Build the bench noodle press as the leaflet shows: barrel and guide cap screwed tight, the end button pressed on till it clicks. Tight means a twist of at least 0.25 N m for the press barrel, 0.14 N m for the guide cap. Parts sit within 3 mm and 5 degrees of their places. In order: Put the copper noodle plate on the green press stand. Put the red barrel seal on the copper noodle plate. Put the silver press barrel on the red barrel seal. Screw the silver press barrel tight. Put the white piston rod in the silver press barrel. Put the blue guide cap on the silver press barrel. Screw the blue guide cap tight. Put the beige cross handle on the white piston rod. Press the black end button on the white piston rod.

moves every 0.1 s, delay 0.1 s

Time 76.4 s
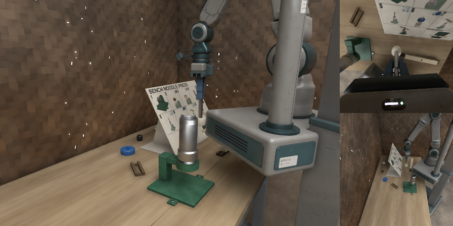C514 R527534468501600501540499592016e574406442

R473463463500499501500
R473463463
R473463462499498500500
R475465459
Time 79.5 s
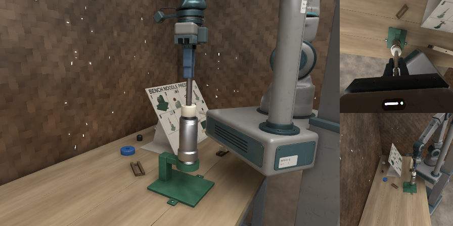C514 R512511408499600500534500594016e584404425

R500504500
R500504500
R500504500
R500504500
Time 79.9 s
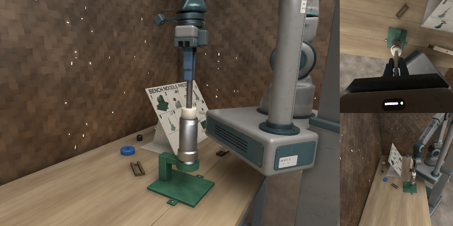C514 R512513408499600500534500594016e583404425

R500504500
R501503500
hold
hold
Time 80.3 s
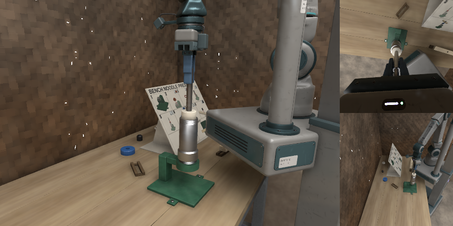C514 R512515408500600500534500594016e582404426

hold
R500511500
R500523500
R500531500
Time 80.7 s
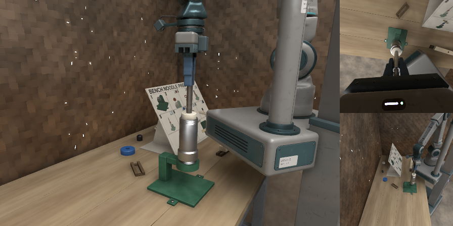C514 R512518408499600500534500594016e581405426

R500531500
R501531500
R501528500
R500520500
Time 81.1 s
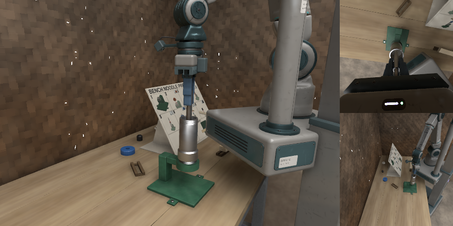C514 R512531408499600500534500594016e569406430

R500512500
R500505500
R500502501
hold
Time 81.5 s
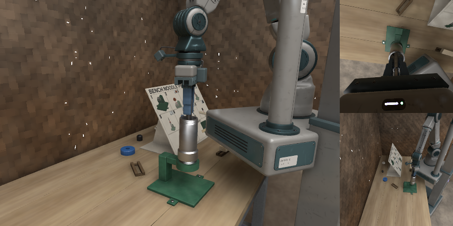C514 R512536408500600500534500594016e562408431

hold
hold
R501500500500500500522
hold
hold
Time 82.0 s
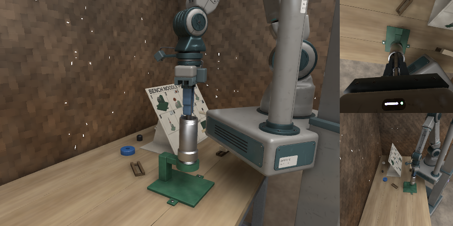C514 R512536408500600500534500594017e562408432

hold
R499496500500502500500
R497488502500507501500
R490487506501512501540
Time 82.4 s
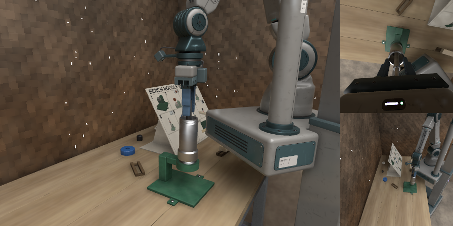C514 R512535408500600500535500594038e563408432

R481494513501517501500
R471505519501519501500
R466512523501520502500
R465515524502520502500
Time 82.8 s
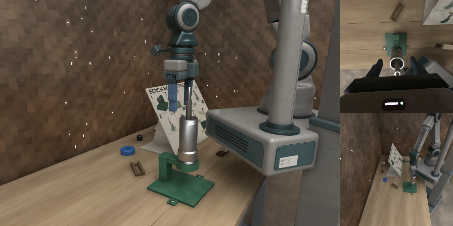C514 R505533413498600501554500584078e561409433

R464516525502520502500
R464517525502520502500
R465517526501520502500
R468518526502520502500
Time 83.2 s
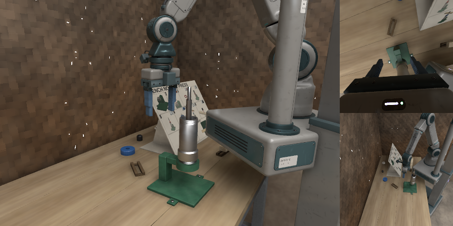C514 R491540423497600504576499566078e548414436

R470519528502520502500
R472520528502520501500
R474520530502520501500
R476522531502520501500
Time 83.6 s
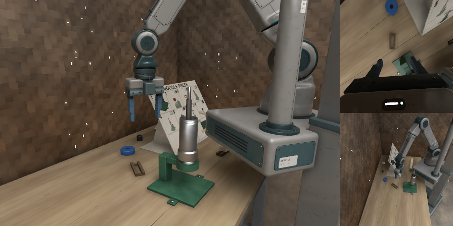C514 R478547434497600507591499542078e536421438

R478523532502520501500
R480524532502520501500
R482525533503520501500
R483525534503520501500
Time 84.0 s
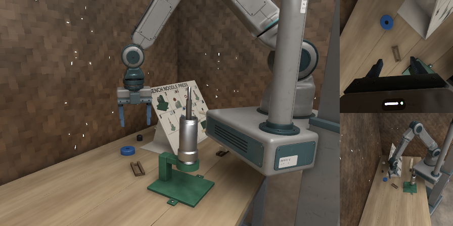C514 R469557447499599510599499515078e526430441

R484526535502520501500
R485526535502520500500
R486526535502520500500
R485526534502520500500
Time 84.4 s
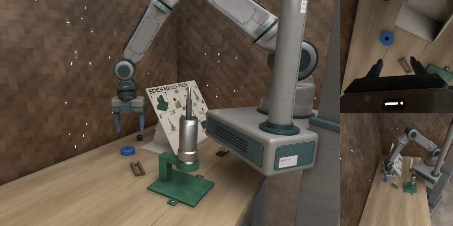C514 R462567461502599513599499486078e516441444

R486527534502520500500
R489526528502518500500
R493523517502514500500
R497518509502510500500
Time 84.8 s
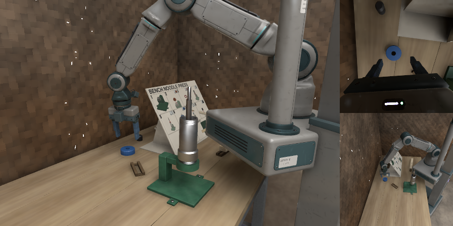C514 R457578474507599514591499460078e509454448

R498512503501506500500
R499507501
R500502500500501500500
hold
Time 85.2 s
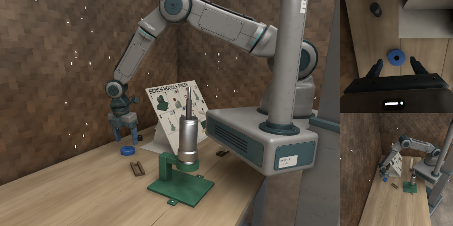C514 R456584477509598515587499451078e506460449

R500500500
hold
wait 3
R501508500
R501516500
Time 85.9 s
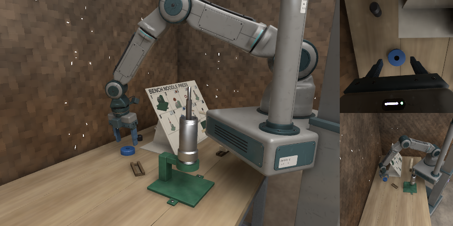C514 R456584477509598515587499450078e506460449

R501519500
R500514500
R501509499
R500505500
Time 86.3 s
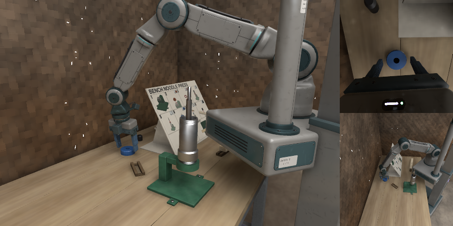C514 R456591477509598515587499450078e504464449

R500502500
R500501500
hold
R500500500500500500460
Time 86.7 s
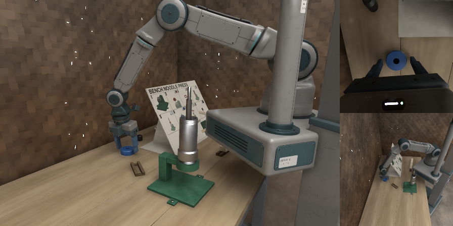C514 R456592476509598515587499450078e503465449

R500500500500500500460
R500500500500500500460
R500500500500500500490
R500500500500500500490
R500500500500500500490
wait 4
R501487499500496500500
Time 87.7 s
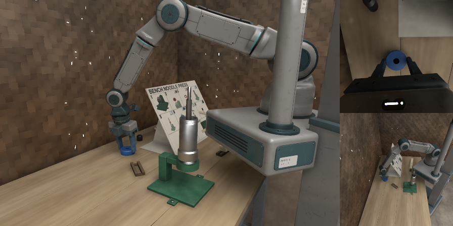C514 R456592476509598515587499450058e503466449

R502473496500490501500
R506459488500485501500
R512455479500482500500
R516454471500481499500
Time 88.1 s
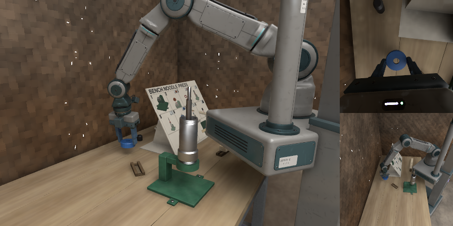C514 R458580473506599516593500464058e507457447

R518456467500481499500
R518457465500480499500
R518457466500480500500e532460487
R518457466500481500500e534462489
